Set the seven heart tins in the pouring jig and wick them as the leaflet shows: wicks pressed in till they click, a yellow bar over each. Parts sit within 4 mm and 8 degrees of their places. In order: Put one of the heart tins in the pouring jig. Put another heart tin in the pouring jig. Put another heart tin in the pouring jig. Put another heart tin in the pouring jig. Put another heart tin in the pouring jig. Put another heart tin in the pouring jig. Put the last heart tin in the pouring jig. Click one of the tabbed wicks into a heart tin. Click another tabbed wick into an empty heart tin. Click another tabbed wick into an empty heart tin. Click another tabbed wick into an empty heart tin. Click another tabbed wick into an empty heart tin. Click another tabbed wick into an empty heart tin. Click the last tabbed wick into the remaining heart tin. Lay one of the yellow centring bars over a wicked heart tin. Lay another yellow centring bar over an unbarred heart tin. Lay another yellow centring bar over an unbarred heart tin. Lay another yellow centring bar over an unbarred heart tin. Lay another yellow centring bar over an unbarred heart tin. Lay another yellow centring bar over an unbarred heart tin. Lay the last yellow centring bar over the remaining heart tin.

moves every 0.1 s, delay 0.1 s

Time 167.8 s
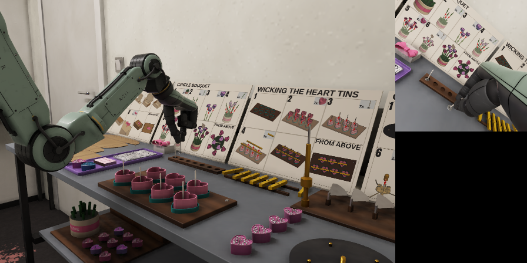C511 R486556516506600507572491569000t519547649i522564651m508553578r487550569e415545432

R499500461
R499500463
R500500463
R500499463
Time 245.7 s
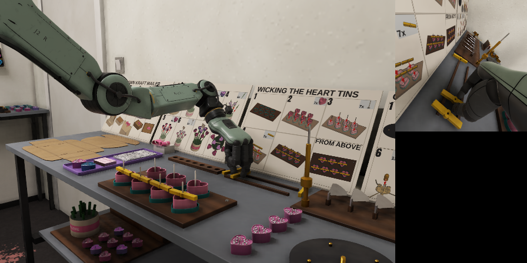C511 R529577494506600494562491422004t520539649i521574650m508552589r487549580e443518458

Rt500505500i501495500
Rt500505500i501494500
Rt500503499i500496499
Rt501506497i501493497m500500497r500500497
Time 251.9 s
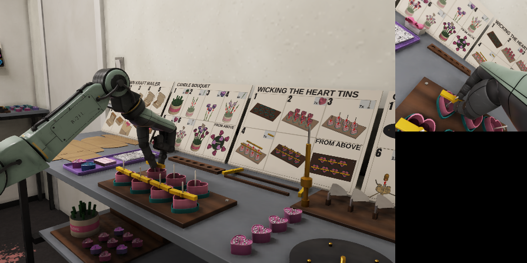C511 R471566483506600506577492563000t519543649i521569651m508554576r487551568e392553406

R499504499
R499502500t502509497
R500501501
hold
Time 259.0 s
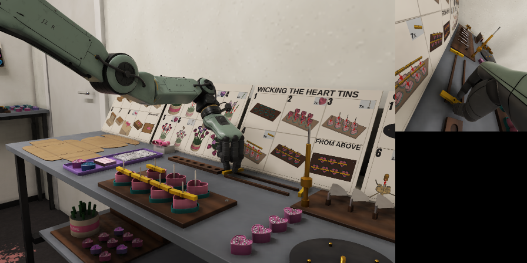C511 R524577502505600493551492414005t519539649i521574650m508552590r487548580e446506467

R500503500
R500502500
hold
hold
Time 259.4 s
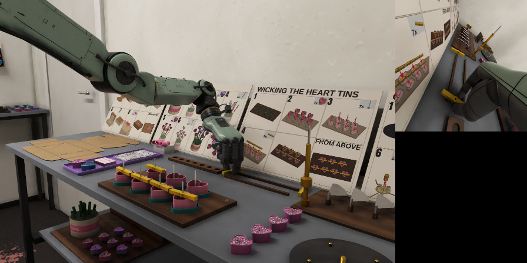C511 R524578502505600493551492414005t519539649i521574650m508552590r487548580e446505467

R500500501t500502500
Rt500506500i500497501
hold
Rt500505500i500496500
Rt500501499
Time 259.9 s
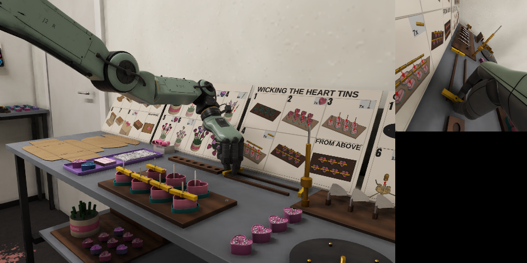C511 R524578502505600493551492414000t519543649i521572651m508552590r487548580e446505467

Rt500505498i501494498m500500498r500500498
R500499500t501509497i502490497m500499496r500500496
R500495500
R500491500m500500496r500500496
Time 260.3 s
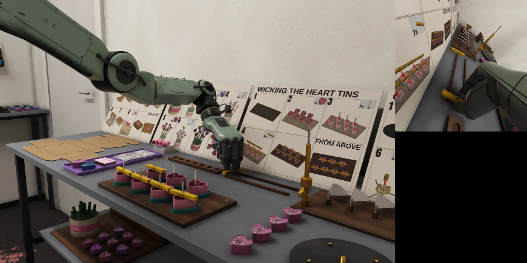C511 R524578502505600493551492414000t519544649i521570650m508552588r487548578e446505467

R500487499m500500496r500500497
R499482498m500500496r500500497
R497478497m500500496r500500497
R495478496500498500500
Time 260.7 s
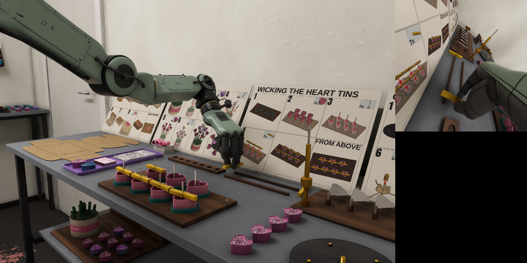C511 R524572502505600493551492414000t519544649i522570650m508552583r487548574e445508466

R494484495500492500500m500500496r500501497
R493490493500486500500
R491493491499484500500t502509497m500500497r500501497
R488494490499483500500
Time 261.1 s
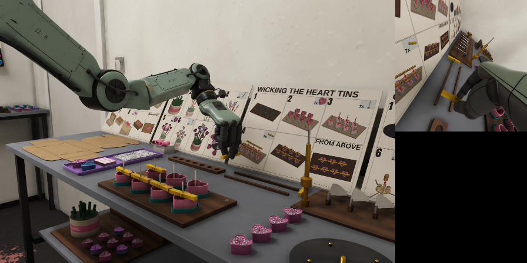C511 R521564499506600494560492420000t519544649i522570650m508552579r487549570e440518460

R487494489500483500500m500501498r500501498
R487494489500483500500
R487493488500482500500
R488494487500482500500m500501499r500502499
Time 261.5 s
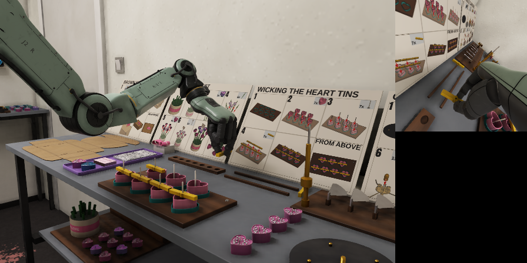C511 R516561495507600496578492439000t520544648i522570650m508553576r487550568e431530451

R487495487500483500500
R487495487499483500500
R486495487499482500500
R486495487500482500500
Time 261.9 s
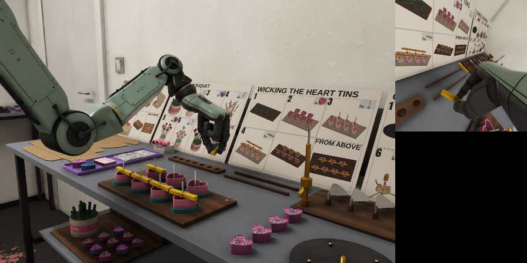C511 R511559489508600498592492462000t520544648i522570650m508554576r487552567e424539441

R485496487500483500500
R486497488500483500500
R486499488500483501500
R487499488500483501500
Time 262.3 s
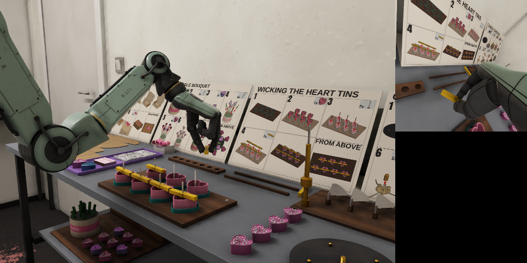C511 R505557484509600500599491488000t520544648i522570650m508554576r487552567e417545431

R487499488500483500500
R487499489500483500500
R486500488500483500500
R486500488500482500500
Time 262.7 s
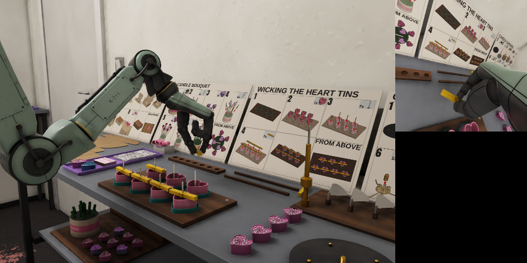C511 R499556479509600502599491515000t520544648i522570650m508554576r487552567e411548422

R486501487500483501500
R486501487500483501500
R486500488500484501500
R487499489501485500500
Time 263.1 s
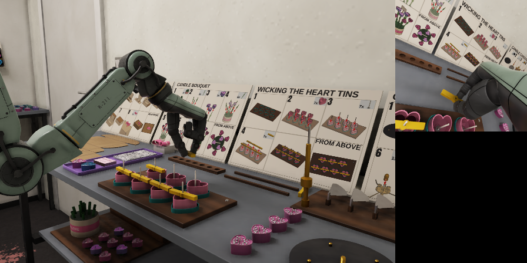C511 R493556474508600504591491541000t520544648i522570650m508554576r487552567e405551414

R488500490500487500500
R490500491500488501500
R493500493500489501500
R496500495500491500500
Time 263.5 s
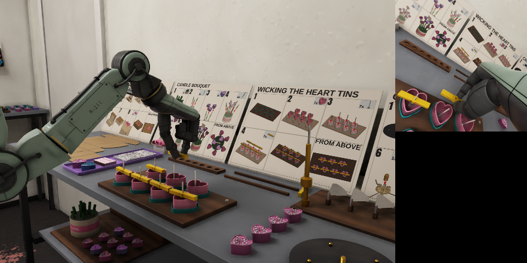C511 R487556470507600505580491559000t520544648i522570650m508554576r487552567e402552410

R496502496500494500500
R496505496500497501500
R498506497
R499506499
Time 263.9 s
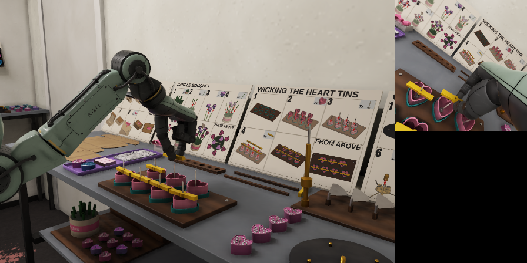C511 R485557468506600506574492566000t520544648i522570650m508554576r487552567e400552408

R500504500
hold
hold
hold
R500502500500501500500
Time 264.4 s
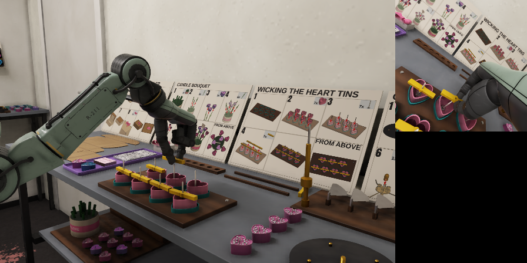C511 R485559468505600506574492566000t520544648i522570650m508554576r487552567e399552408

R501504500500502500500
R501505500500502500500
R501505500
R500505500
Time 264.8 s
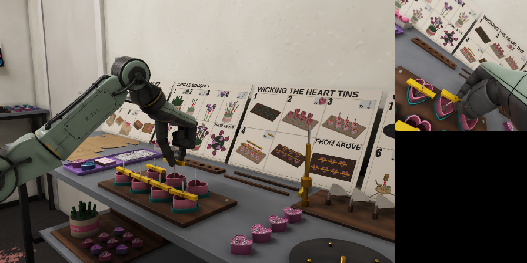C511 R485560468506600506576492565000t520544648i522570650m508554576r487552567e398552408

R500504500
R500504500
R500504500
R500504500
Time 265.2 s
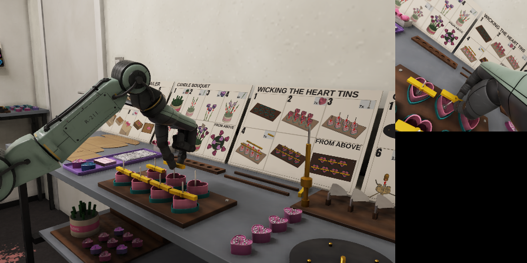C511 R485562468505600506576492565000t520544648i522570650m508554576r487552567e397552407

R500504500
R500505500t503509498
R500505500
R500504500
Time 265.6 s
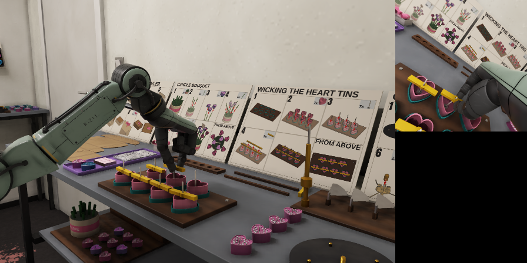C511 R485565468505600506576492565000t520544649i522570650m508554576r487552567e396552407

R500504499
R500504499
R500505500
R500505501
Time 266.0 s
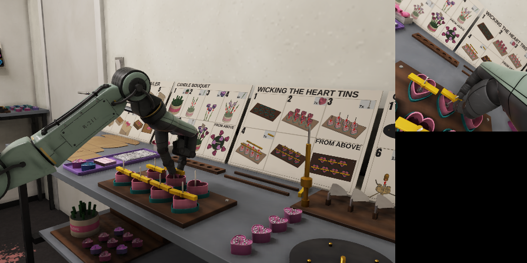C511 R485566468506600506576492565000t521544649i522570650m508554576r487552567e395552406

R500503500
R500502500
hold
hold
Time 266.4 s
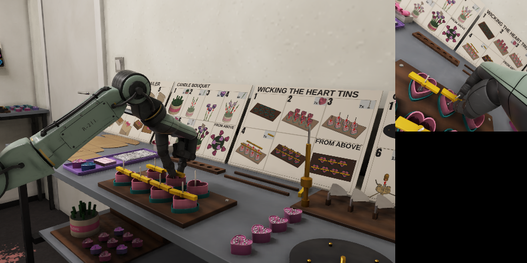C511 R486568468506600506576492565000t521544649i522570650m508554576r487552567e395552406

hold
R500500500500498500500
R500501500500496500500
R500501500500497500500t501509497
hold
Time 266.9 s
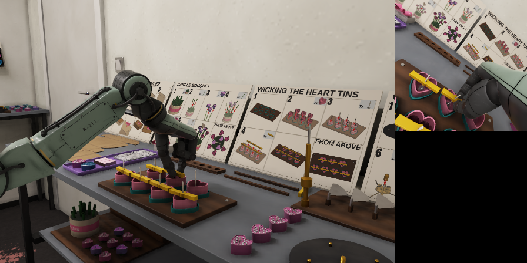C511 R486568468505600506574492567000t521544649i522570650m508554576r487552567e395552406

hold
Rt500504499i500496499
Rt500500501i500499500
Rt500499500i500501500
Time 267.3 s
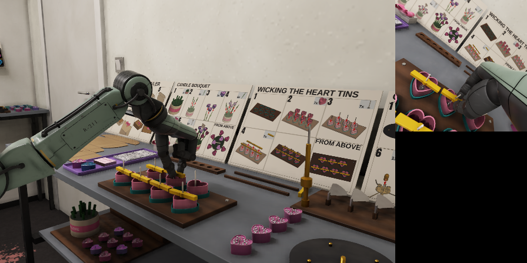C511 R485568468505600506573492568000t521544649i522571650m508554576r487552567e395552406

hold
Rt501499499i500501499
Ri500501500
Rt501495500i500505500
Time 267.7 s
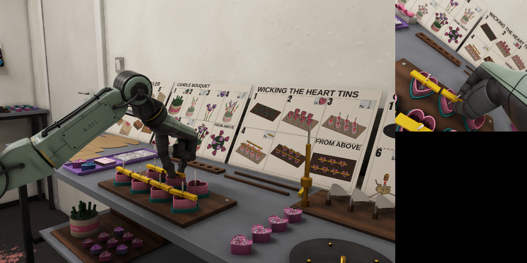C511 R485568468505600506573492568002t521542649i522572650m508554576r487552567e395552406

Rt500496500
Rt499496500i499502500m500500502r500498504
Rm500498508r500498506
Rm500498509r500499506
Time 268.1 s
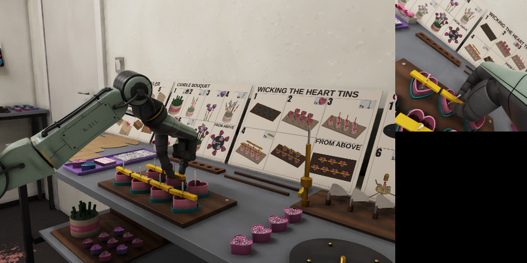C511 R485568468505600506573492568008t521538649i522576650m508554576r487552568e395552406

Rt499500500m500499505r500499507
Rm500500503r500499506
Rm500500503r500498505
hold
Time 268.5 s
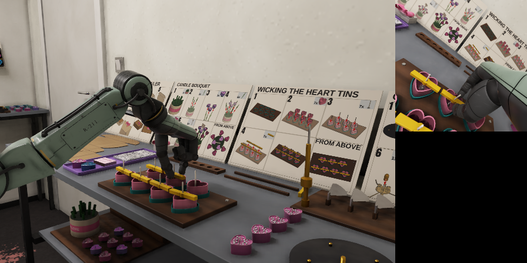C511 R485568468505600506573492568007t520537649i521576650m508552584r487549577e395552406

R499496500m500500503
R499490500m500500503
R500483501
R501477501m499501502
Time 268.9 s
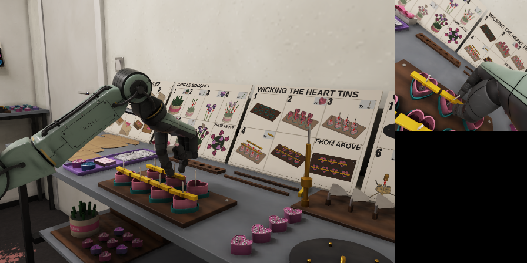C511 R485566468506600506573492567007t520537649i521576650m508552588r487548579e396552406

R506478501500502500500r500500501
R514483502500507500500
R520489505500512500500t500501500i500498500
R524496507500516500500t500505499i501494499m500500498r500500499
